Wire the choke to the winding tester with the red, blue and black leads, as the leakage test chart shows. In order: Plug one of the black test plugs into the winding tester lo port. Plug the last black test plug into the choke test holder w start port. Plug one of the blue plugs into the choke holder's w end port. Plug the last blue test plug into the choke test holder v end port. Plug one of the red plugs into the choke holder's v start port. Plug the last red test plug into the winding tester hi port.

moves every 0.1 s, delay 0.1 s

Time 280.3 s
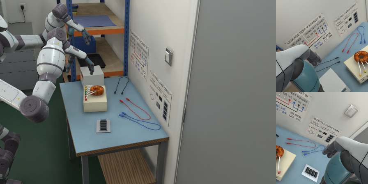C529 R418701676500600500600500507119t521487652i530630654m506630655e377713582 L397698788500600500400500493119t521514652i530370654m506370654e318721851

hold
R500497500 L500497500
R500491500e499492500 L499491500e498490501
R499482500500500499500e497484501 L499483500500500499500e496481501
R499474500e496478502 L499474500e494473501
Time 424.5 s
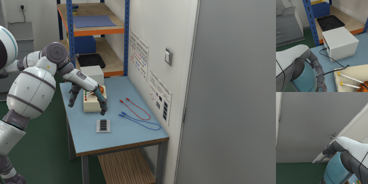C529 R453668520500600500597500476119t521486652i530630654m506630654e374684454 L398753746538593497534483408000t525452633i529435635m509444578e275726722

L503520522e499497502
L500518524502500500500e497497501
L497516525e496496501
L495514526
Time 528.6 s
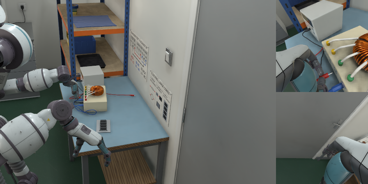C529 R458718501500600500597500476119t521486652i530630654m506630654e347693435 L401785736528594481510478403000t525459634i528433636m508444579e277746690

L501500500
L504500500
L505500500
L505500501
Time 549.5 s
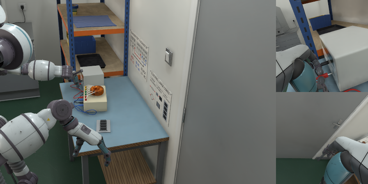C529 R458718501500600500597500476119t521486652i530630654m506630654e347693435 L393784788528593524532514406000t525457633i528431636m509444578e276720722

L503500501
Le502497504
L502499501
L502500501i501509495m500500501
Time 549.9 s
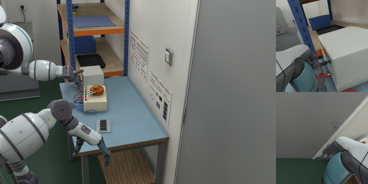C529 R458718501500600500597500476119t521486652i530630654m506630654e347693435 L395784788528593524532514406000t525457633i528431636m509444578e277720723

L503500501i501508495
L504500501
L505500501i501509495
L500500500t502491496i502511493
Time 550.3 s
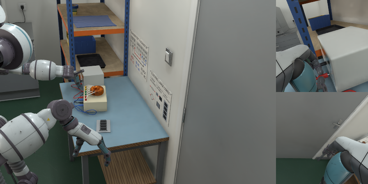C529 R458718501500600500597500476119t521486652i530630654m506630654e347693435 L395784788528593524532514407000t525457633i528431636m509444579e278720724

Lt502490496
hold
Lt501490496
hold
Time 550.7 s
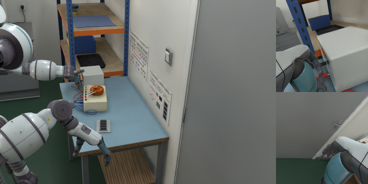C529 R458718501500600500597500476119t521486652i530630654m506630654e347693435 L396784788528593524532514406000t525457633i528431636m509444579e278720724

hold
Lt500487494i501512493
L503500500500501499500t502481490i503518489
L506500502t502478487i504520486
L508500504501501498500i505521486
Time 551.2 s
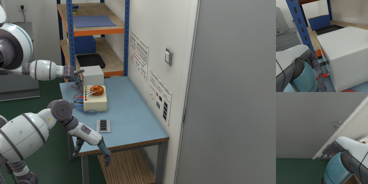C529 R458718501500600500597500476119t521486652i530630654m506630654e347693435 L396784788528593524532514406000t525456633i527431636m509444579e278720724

L509499504501501498500t503477487i505522485
L507500502501500499500
L506500502500497499500
L505500502500495499500
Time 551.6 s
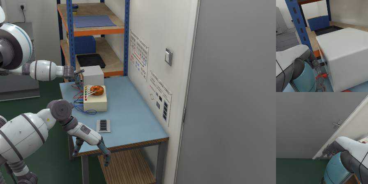C529 R458717501500600500597500476119t521486652i530630654m506630654e347693435 L397784789530592524532515406000t522456633i527431636m509444579e278721723

L505500502500494500500
L506500502500495500500
L506500502500496500500
L505500502500499500500
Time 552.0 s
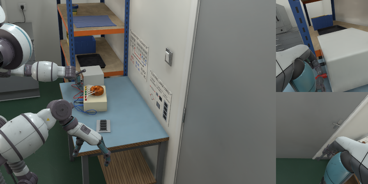C529 R458717501500600500597500476119t521486652i530630654m506630654e347693435 L398784789529592526538514409000t521455633i527431636m509444579e281724723

L504500502500503500500
L503500502500505500500
L504500502500506499500
L505500502500506499500
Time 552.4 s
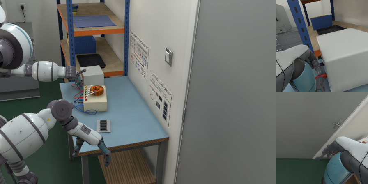C529 R458718501500600500597500476119t521486652i530630654m506630654e347693435 L398784789529592526536514408000t522455633i527431636m509444579e281724723

L505500502500505500500
L506500502500502500500
L506500502500499500500
hold
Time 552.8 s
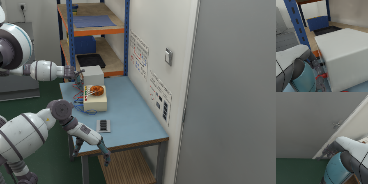C529 R458717501500600500597500476119t521486652i530630654m506630654e347693435 L398784789531592524531514406000t522455633i527431636m509444579e279722723

hold
L503500500
L501499500
L499500499
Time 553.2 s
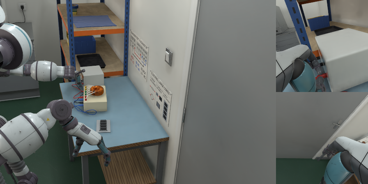C529 R458717501500600500597500476119t521486652i530630654m506630654e347693435 L398784789531592525532514407000t522455633i527430636m509444579e279723723

L498499499
hold
L499499499
hold
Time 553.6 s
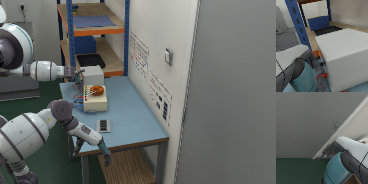C529 R458718501500600500597500476119t521486652i530630654m506630654e347693435 L398784789531592524532514406000t523455633i527431636m509444579e279723722

hold
L500500499t502488494i502512493
L501500500t499500500i500501500
Lt500501500i500499500
L500499500t500501500
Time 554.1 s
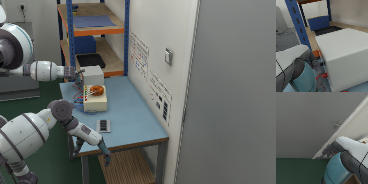C529 R458718501500600500597500476119t521486652i530630654m506630654e347693435 L398784789530592525532514406000t523456633i527430637m509444579e279723722

L498495498t500501500i500499500
L495489496t500501500i500499500e494494500
L492483494t500505500i499495500m500500501e488491499
L489478494t501508500i499491499m500501506e485488499
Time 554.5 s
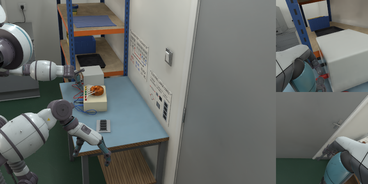C529 R459718501500600500597500476119t521486652i530630654m506630654e347693435 L397782788531592524532514406000t522457633i527429637m509444579e278722722

L484470493499500500500i499492499m500502509e480485497
L479464492496501499500t501503500m500502509e475479496
L478459489492503499500t501500500m500500507e472474496
L480457484489504498500m500499505e473484488
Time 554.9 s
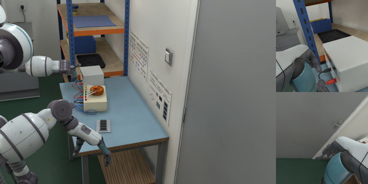C529 R458718501500600500597500476119t521486652i530630654m506630654e347693435 L391770785531592523532512406011t523465633i526420636m509446588e270716721

L485458476488505498500e481496483
L490460470487505498500e485496487
L496464465487506499500e491493495
L500466463487506499500e500507493
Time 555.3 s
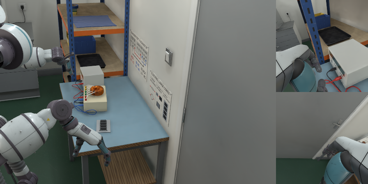C529 R458718501500600500597500476119t521486652i530630654m506630654e347693435 L384754776534594506526497404011t524464633i526419636m509445592e261712716

L502472465489505500500e505515493
L502477470491504500500e504508498
L502483477494502500500e502499503
L501488485
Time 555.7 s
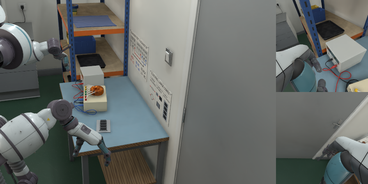C529 R458718501500600500597500476119t521486652i530630654m506630654e347693435 L384742761535593490520483403011t524464633i526419636m509445592e261714714

L501494492
hold
hold
hold
